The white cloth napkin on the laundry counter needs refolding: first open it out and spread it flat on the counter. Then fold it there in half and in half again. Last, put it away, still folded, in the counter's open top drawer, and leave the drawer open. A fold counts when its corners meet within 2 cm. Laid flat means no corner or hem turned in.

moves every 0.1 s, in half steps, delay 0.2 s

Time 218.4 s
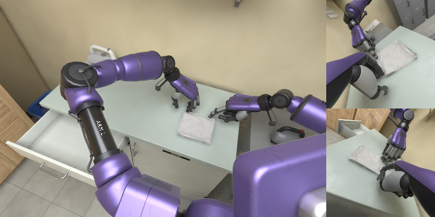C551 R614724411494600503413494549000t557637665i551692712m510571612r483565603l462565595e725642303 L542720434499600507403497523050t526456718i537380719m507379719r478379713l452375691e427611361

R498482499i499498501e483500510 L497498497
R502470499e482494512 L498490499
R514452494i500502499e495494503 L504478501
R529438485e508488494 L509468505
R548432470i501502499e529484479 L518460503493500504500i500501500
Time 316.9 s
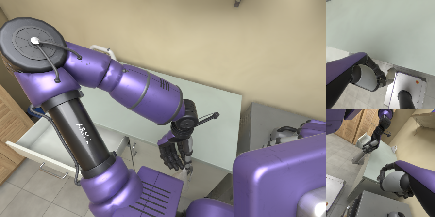C551 R650676330496600503418495557000t557637665i550692712m510571612r483565603l462565595e773616233 L539708333528580446541439432000t526429718i538408721m506412719r478412713l452409691e432559330

L561522482500506492500e536566579
L543514494498504491500e508570565
L513506518e470578548
L489502545500498494500e437588538
L476502562e435582525
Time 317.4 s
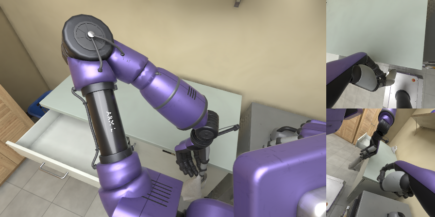C551 R650676330495600503418494557000t557637665i550692712m510571612r483565603l462565595e774616233 L556715328523580445535440428000t526429718i538408721m506412719r478412713l452409691e450566348

L476502568501498496500e451556513
L478502571502498499500e468540510
L478500571504498501500e482532512
L475500572506498502500e489524509
L475500572
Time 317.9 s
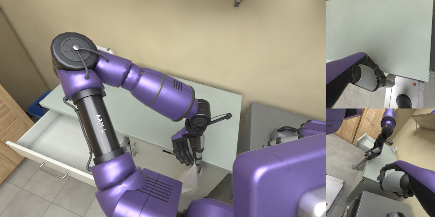C551 R650676330495600503418494557000t557637665i550692712m510571612r483565603l462565595e774616233 L552715344525580445534440428000t526429718i538408721m506412719r478412713l452409691e435580351

L473500571506498502500
L473500571508498502500
L471500571510498503500
L469500570511498505500
L470498568511500505500e513508514
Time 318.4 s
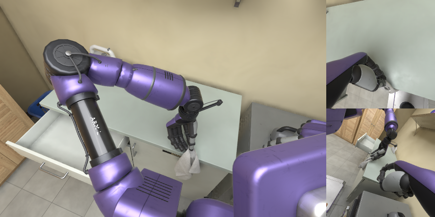C551 R650676330495600503418494557000t557637665i550692712m510571612r483565603l462565595e774616233 L546716364525581447535442427000t526429718i538408721m506412719r478412713l452409691e429585351

L470498568511500505500e512512516
L469500570511498505500
L470500568510498503500
L470500568510498503500
L470500568511498505500
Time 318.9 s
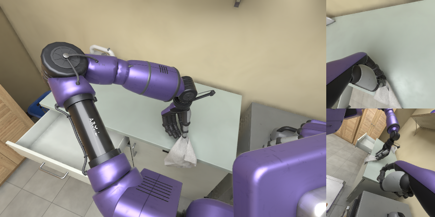C551 R650676330495600503418494557000t557637665i550692712m510571612r483565603l462565595e774616233 L538716384522585453537448423000t526429718i538408721m506412719r478412713l452409691e427587350

L470500568511498505500
L470498568511500505500
L470498568510500503500e521514523
L470498568510498503500e522518525
L470500568512498503500
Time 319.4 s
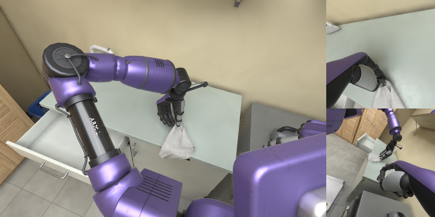C551 R650676330495600503418494557000t557637665i550692712m510571612r483565603l462565595e774616233 L530717404519589458538454420000t526429718i538408721m506412719r478412713l452409691e427588351

L471500566512498503500
L471498566511498505500
L472498563511498505500
L475498557510500503500
L480500548510500503500
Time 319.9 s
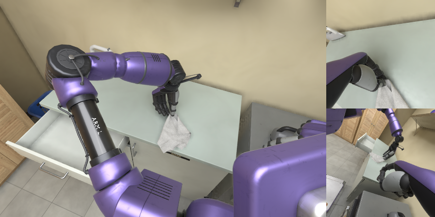C551 R650676330495600503418494557000t557637665i550692712m510571612r483565603l462565595e774616233 L523717423516592463539460417000t526429718i538408721m506412719r478412713l452409691e428590353

L483500539510498503500
L487498525
hold
L498498499
hold
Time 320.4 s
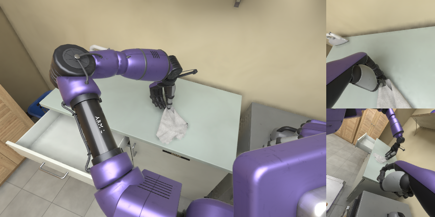C551 R650676330495600503418494557000t557637665i550692712m510571612r483565603l462565595e774616233 L518718436515593468540464416000t526429718i538408721m506412719r478412713l452409691e430591354

hold
hold
hold
R476508510
R452520522501500502500
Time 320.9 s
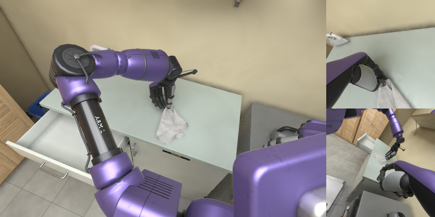C551 R650676330495600503418494557000t557637665i550692712m510571612r483565603l462565595e774616233 L518718437515594469540466415000t526429718i538408721m506412719r478412713l452409691e430591354

R432530533503500503500e472504577
R423532538505500505500e469506580
R416534538507500506500e466512584
R414538540508500509500e462516583
R413536542510500509500
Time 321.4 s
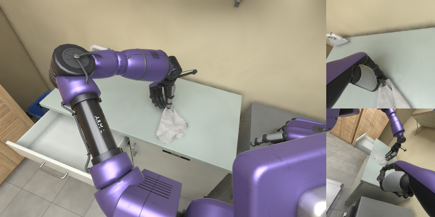C551 R637682338493600503418493557000t557637665i550692712m510571612r483565603l462565595e768615246 L518718437515594469541466415000t526429718i538408721m506412719r478412713l452409691e430590354

R413536542510500509500
R414536540510500509500
R413538542510500509500e453536576
R411538541511502512500e453536570
R411538541511502512500e452542567
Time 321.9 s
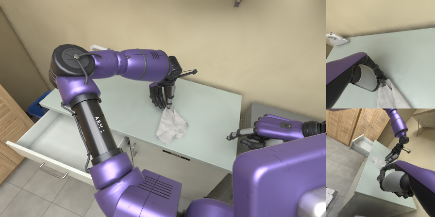C551 R615692350489599506418488556000t557636665i550692712m510571612r483565603l462565595e756616269 L518718437515594469541466415000t526429718i538408721m506412719r478412713l452409691e430590354

R414538540509500511500e448546566
R413538542510500509500e446554566
R413536542512500510500e447560562
R414536540512502510500e444562557
R416540540510502509500e445566553
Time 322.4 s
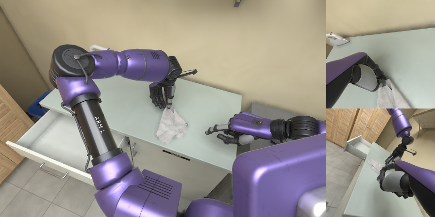C551 R591703363484598509419482556000t557636665i550692712m510571612r483565603l462565595e740622288 L518718437515594469541466415000t526429718i538408721m506412719r478412713l452409691e430591354

R415542542508500509500e437570553
R419546541e439568547
R427544537e443562540
R437544530e447560533
R449540525e462558523
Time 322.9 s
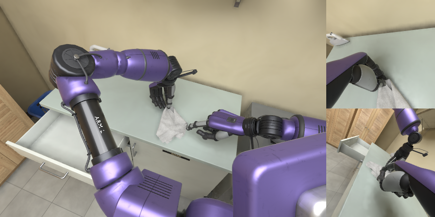C551 R569715376480597512420477555000t557637665i550692712m510571612r483565603l462565595e722633304 L518718437515594469541466415000t526429718i538408721m506412719r478412713l452409691e430590354

R466534517e475552514
R481536507e488550507
R491526502e500544500
R499522498e505534497
R499512498503502503500e505524497
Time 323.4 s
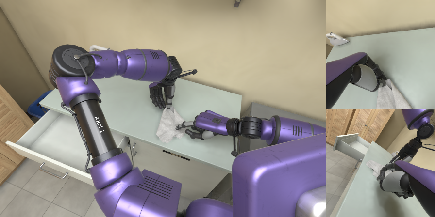C551 R557726382480597513420476555000t557636665i550692712m510571612r483565603l462565595e711642311 L518718437515594469541466415000t526429718i538408721m506412719r478412713l452409691e430591354

hold
hold
R499498496
hold
hold
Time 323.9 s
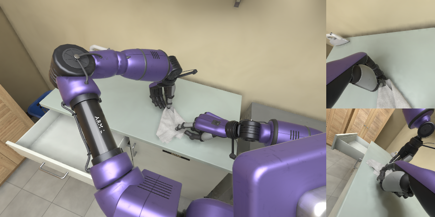C551 R557729383478597515421474555000t557636665i550692712m510571612r483565603l462565595e711646310 L518718437515594469541466415000t526429718i538408721m506412719r478412713l452409691e430591354

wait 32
R499500496
R499502496
hold
hold
hold
hold
hold
R499500496
R499502496
hold
R499502496
